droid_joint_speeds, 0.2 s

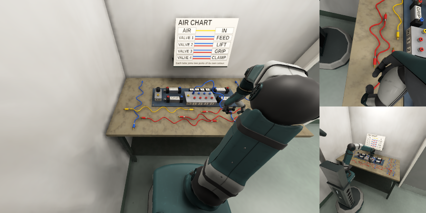R joints 35 16 99 72 -89, 390 -268 978, -43 -44 -79, 41 69 -60, 12, tips 18 28 106, 18 66 108, 6 44 74. Torso joints 524. Base. Head 0 49. Camera 18 172 1473, 66 0 -75, -1 -100 0

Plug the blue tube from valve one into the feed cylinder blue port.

[0.09, 0.66, -0.69, 0.72, -1.17, 0.88, 0.000, 0.000, 0.000, 0.000, 0.000, 0.000, 0.000, 0.000, 0.000, 0.000, 0.000, 0.000, 0.00, 0.00, 0.00]
